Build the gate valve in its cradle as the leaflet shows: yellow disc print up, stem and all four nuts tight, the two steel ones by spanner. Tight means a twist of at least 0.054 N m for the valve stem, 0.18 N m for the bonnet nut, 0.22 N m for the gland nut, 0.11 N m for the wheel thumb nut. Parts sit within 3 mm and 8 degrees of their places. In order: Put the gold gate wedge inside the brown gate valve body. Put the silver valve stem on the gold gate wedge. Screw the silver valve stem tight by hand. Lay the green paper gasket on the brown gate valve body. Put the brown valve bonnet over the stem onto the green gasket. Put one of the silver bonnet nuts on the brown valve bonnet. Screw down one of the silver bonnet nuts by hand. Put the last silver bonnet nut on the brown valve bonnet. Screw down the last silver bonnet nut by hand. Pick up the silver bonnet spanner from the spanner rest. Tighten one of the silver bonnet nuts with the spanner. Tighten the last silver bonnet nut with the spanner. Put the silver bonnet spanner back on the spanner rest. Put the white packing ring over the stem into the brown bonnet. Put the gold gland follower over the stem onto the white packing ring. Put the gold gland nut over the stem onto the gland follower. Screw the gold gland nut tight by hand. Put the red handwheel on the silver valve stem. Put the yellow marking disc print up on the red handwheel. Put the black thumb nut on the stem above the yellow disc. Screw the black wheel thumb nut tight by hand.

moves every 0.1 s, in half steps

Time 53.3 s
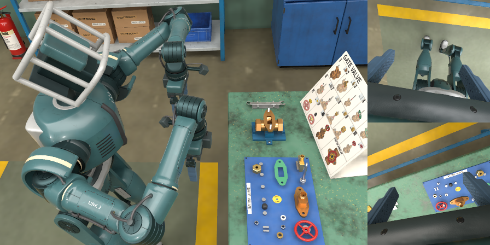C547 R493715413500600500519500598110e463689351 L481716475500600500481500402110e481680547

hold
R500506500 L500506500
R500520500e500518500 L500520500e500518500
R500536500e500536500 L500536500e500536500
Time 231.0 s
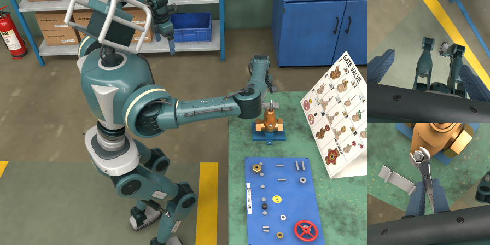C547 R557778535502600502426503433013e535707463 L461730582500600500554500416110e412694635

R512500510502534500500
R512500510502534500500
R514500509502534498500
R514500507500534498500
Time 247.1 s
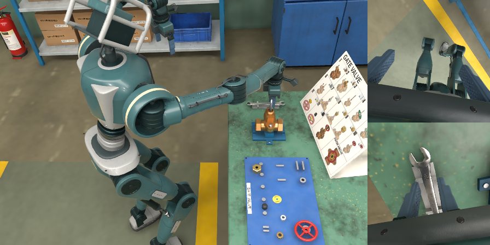C547 R575797553500600500492500400029e527724498 L461730582500600500554500416110e411694635

hold
R496482496
R490466490500498500500
R473462475
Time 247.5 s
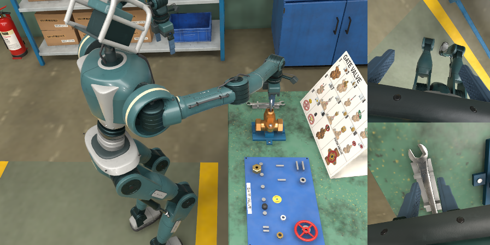C547 R573793552500600500493500400029e529721494 L461730582500600500554500416110e411694635

R453468462500498500500
R440468452500498500500
R430462446500498502500e515448409
R424458445500496502500
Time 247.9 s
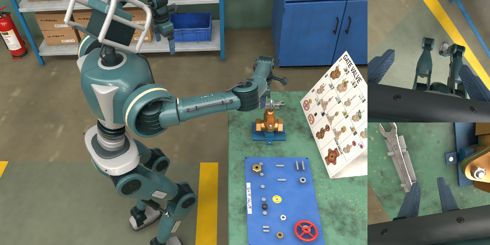C547 R560785541500600500494500400029e535710475 L461730582500600500554500416110e411694635

R420458443
R420462441498496502500
R426464433
R439470428500498502500
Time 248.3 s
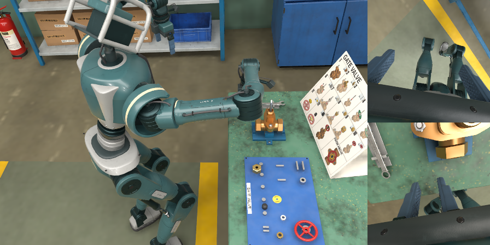C547 R544777527500600500497500400029e534703457 L461730582500600500554500416110e411694635

R459482429500498502500
R478492441
R493496458498498500500
R499500468
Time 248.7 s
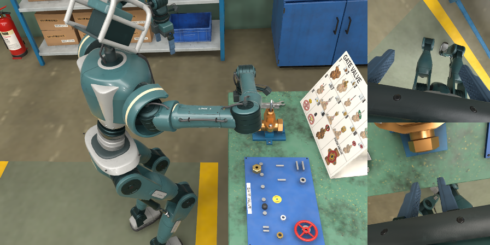C547 R540775516500600500498500400029e532702444 L461730582500600500554500416110e411694635

R499500462
R500502444500498502500
R503504420500496500500
R509508404500496500500
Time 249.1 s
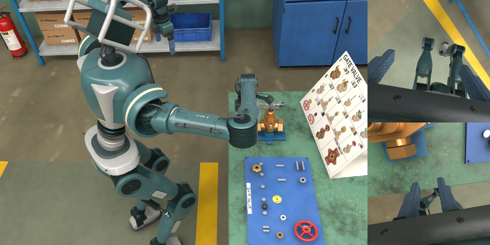C547 R541776502500600500500500400029e528704432 L461730582500600500554500416110e411694635

R516512397e451518414
R522514397500498500500e447518422
R526514397498496500500
R524514397498496500500
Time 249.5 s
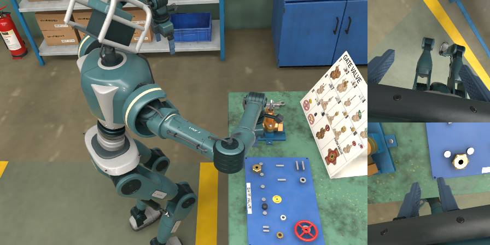C547 R546778479500600500502500400029e516709414 L461730582500600500554500416110e411694635

R524514397
R524512397500496500500
R522510397
R524512397498496500500
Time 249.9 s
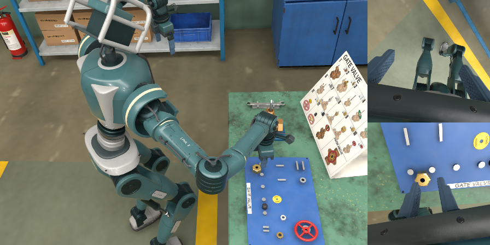C547 R551781457500600501505501400029e503715401 L461730582500600500554500416110e411694635

R526514399
R526516399500498500500
R526516397500496500500e461518481
R526516395e469518485
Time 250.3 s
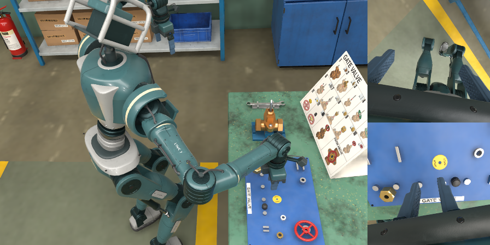C547 R557784435499600501507501400029e494718396 L461730582500600500554500416110e411694635

R524516397498496498500e476512489
R520518401e484506493
R519522407500498500500e490504496
R515528429500498500500
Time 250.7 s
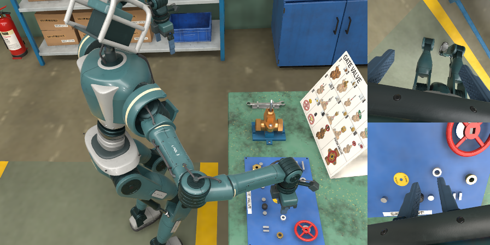C547 R562789414499600501509501400029e491720394 L461730582500600500554500416110e411694635

R509534466
R504530492
R500514500
hold
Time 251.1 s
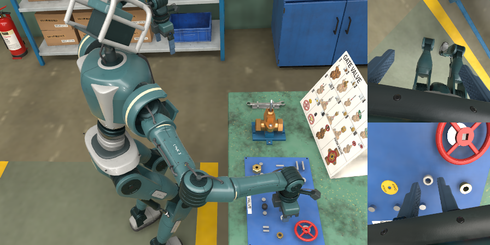C547 R563794411500600500510500400029e492720395 L461730582500600500554500416110e411694635

R500500500
hold
R500504502
R500514502
R502520502
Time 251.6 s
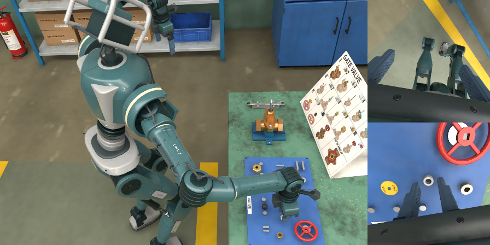C547 R563795412500600500510500400029e492720395 L461730582500600500554500416110e411694635

R502522502
R500518500
hold
hold
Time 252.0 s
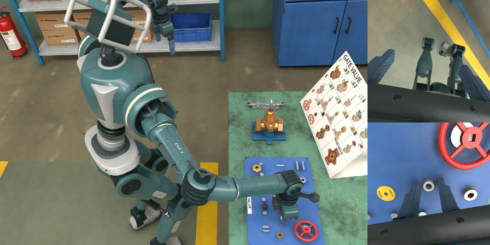C547 R563799412500600500510500400029e493719395 L461730582500600500554500416110e411694635

R500500502500500500480
hold
hold
hold
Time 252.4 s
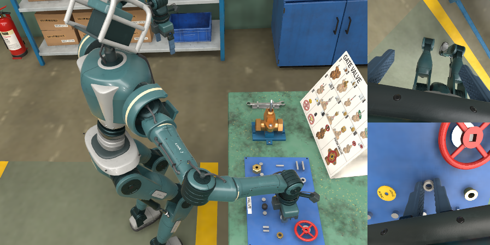C547 R563799412500600500510500400017e493719396 L461730582500600500554500416110e411694635

R502498500
R502488500
R500478500500500500504
R498474500
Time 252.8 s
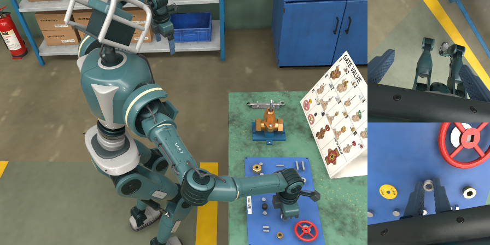C547 R563796412500600500510500400017e493719395 L461730582500600500554500416110e411694635

R498474500
R500484500
hold
hold
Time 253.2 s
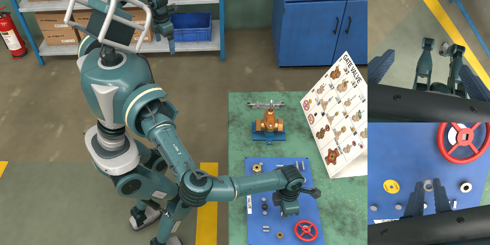C547 R563793412500600500510500400017e492719395 L461730582500600500554500416110e411694635

hold
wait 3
R500482504500496500500
R501466516500490500500
R502462544500482500500
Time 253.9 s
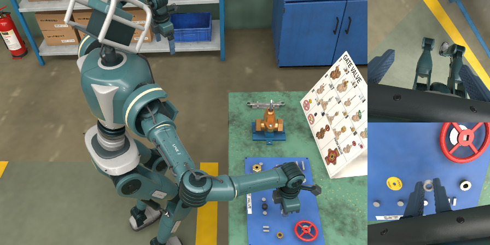C547 R563789414500600500513500401017e491719395 L461730582500600500554500416110e411694635

R505464572500474500500
R507460590500468500500
R505458596500468500500
R504458598500468500500
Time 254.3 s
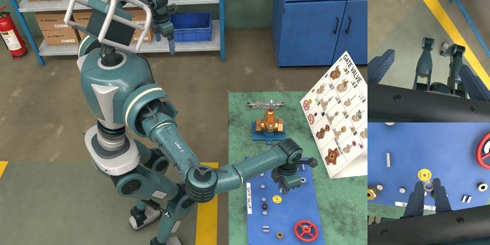C547 R564780431500600500534500406017e497717397 L461730582500600500554500416110e411693635

R503458596500468500500
R505458594500468502500
R507458594502468502500
R507460594500468500500
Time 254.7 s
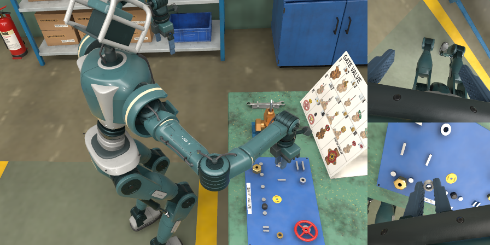C547 R565771452500600500556500417017e507713404 L461730582500600500554500416110e411693635

R505460594500468500500
R503460594500468500500e548470548
R501460594502468500500e544464550
R501458594502466500500
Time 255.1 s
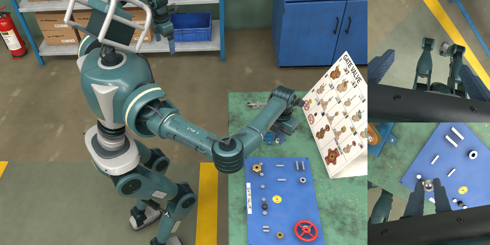C547 R565763473500600500574500433017e517706415 L461730582500600500554500416110e411693635

R503458596500468500500
R503458596500468500500
R501458596500468500500
R502464598500468500500
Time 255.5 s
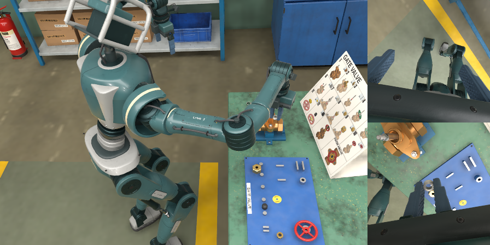C547 R565753493500600499588500453017e526700429 L461730582500600500554500416110e411694635

R502472598502468500500
R501492588502470500500
R503512570500476500500e516492557
R502526542500488500500
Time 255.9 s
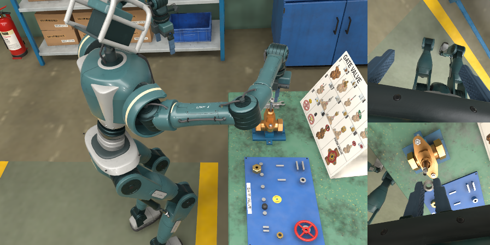C547 R565751512500600499596500474017e531697445 L461730582500600500554500416110e411694635

R503528516
R502518502
hold
R498500500500498500500
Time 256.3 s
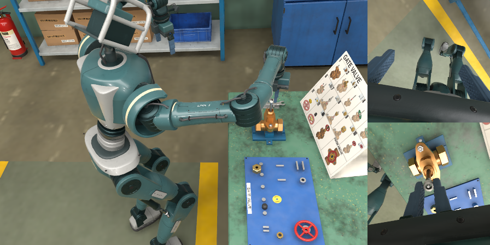C547 R565755514500600500597500475017e532698447 L461730582500600500554500416110e411694635

hold
hold
R502514500
R502530498
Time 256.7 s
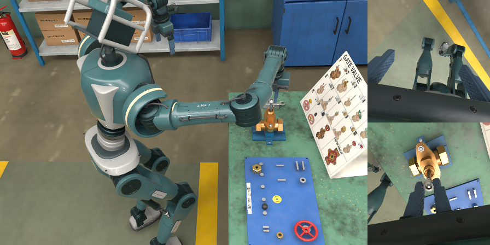C547 R565756514500600500597500476017e532698447 L461730582500600500554500416110e411694635

R502542498
R500542498
R500538498
R500532498
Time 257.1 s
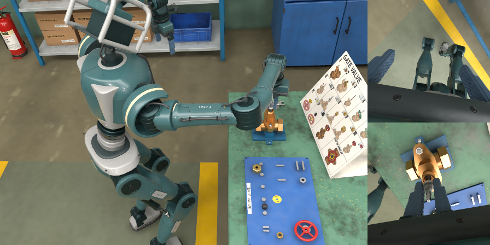C547 R565765514500600500597500476017e533702447 L461730582500600500554500416110e411694635

R500522500
R500510502
hold
hold
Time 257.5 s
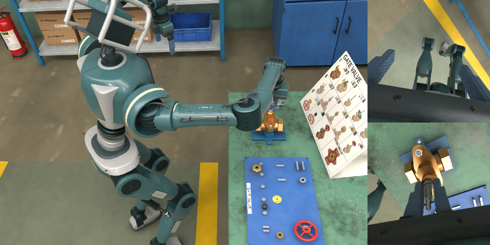C547 R565768514500600500597500476017e533703447 L461730582500600500554500416110e411694635

hold
R500500500500500500515
R500500500500500500512
hold
hold
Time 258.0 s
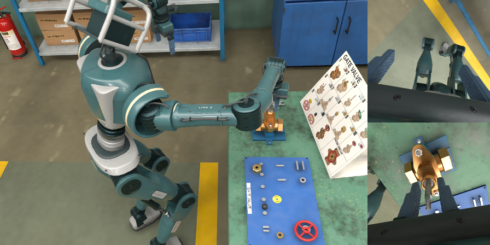C547 R565768514500600500597500476029e533703447 L461730582500600500554500416110e411694635

hold
hold
R500488494500496500500
R499478484500490500504
R496488454500482500500
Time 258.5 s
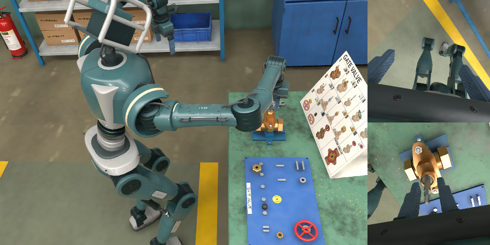C547 R565765513500600499598500479030e532702446 L461730582500600500554500416110e411694635

R493508424500474500500
R491520404500468500500
R488520398500466500500
R488520398500466500500e459514421
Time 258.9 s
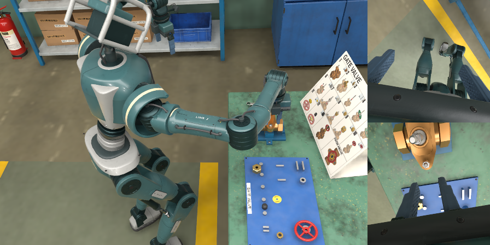C547 R564768497500600500600500498033e526705429 L461730582500600500554500416110e411694635

R492520400500468500500
R494520400500468500500
R492520398500466500500
R490518398500466502500
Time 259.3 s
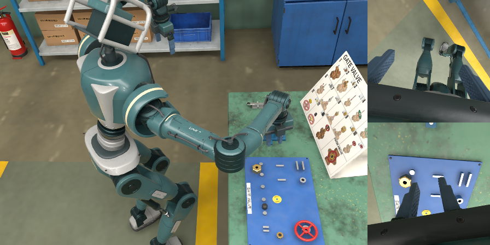C547 R562772472501600500597499526033e516710413 L461730582500600500554500416110e411693635

R488516398498466502500
R490518398498466500500
R492522398500466500500
R492522398500468500500
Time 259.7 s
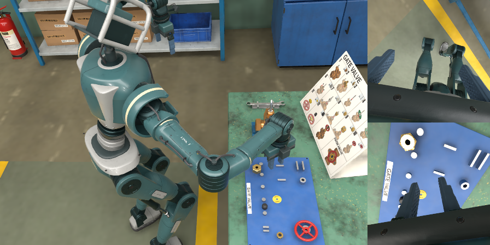C547 R560776450500600500587500550033e503714401 L461730582500600500554500416110e411693635

R492520398498468500500
R492518398498466500500e449520474
R494518398500466500500e453522478
R492518400500466500500e457522482
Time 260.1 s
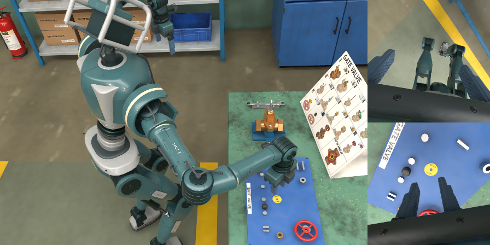C547 R559781427500600500572500569033e492719395 L461730582500600500554500416110e411694635

R490520400498466500500
R490522400498466500500
R490522402500466500500
R493524408500468500500
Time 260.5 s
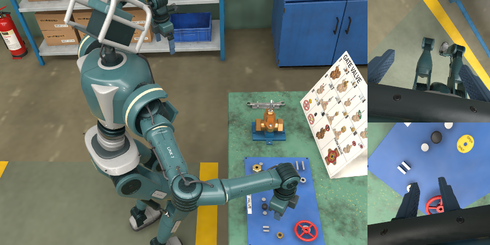C547 R558785408500600500555500583033e484721392 L461730582500600500554500416110e411694635

R495528422498474500500
R496532454498484500500
R499532484
R500520498
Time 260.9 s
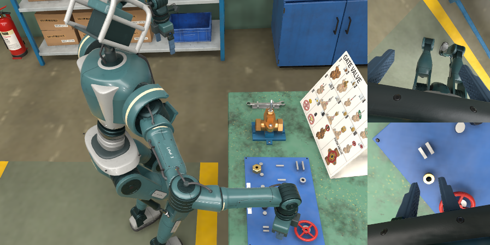C547 R557792395500600500541500591033e484720391 L461730582500600500554500416110e411694635

hold
R500500502
hold
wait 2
R500510502e496506500
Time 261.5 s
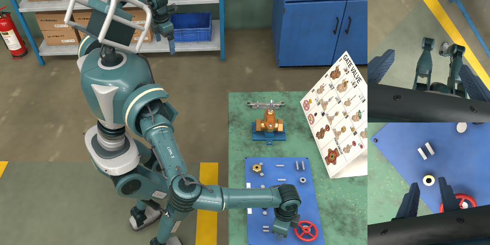C547 R557793395500600500541500591033e484720392 L461730582500600500554500416110e411694635

R500520502
R500522500
R500518500
R500510500
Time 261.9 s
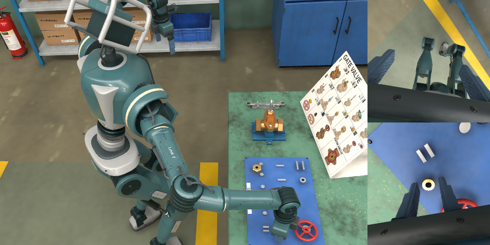C547 R557797395500600500541500591033e485721392 L461730582500600500554500416110e411694635

hold
hold
R500500500500500500479
hold
